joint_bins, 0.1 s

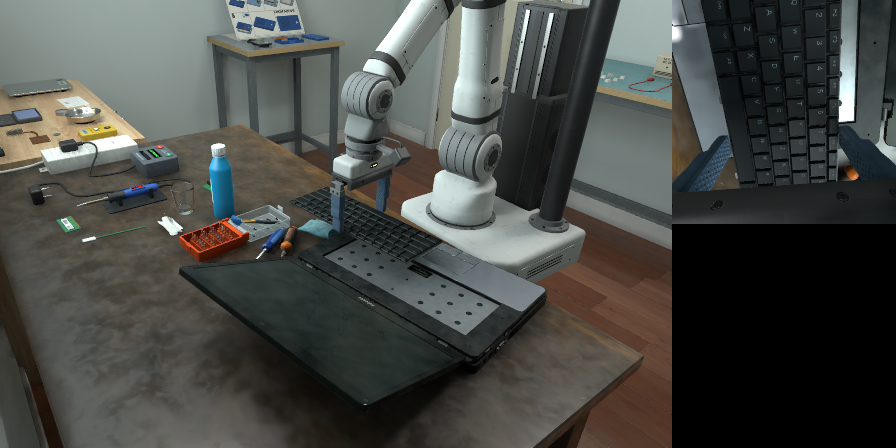R joints -9 2 129 0 49 -91, 412 57 88, 1 0 -100, 98 18 1, 107. Torso joints 305. Base. Camera 945 730 546, -51 -71 -49, -82 57 2

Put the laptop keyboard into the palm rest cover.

118 130 126 128 128 137 226 128 128 128 128
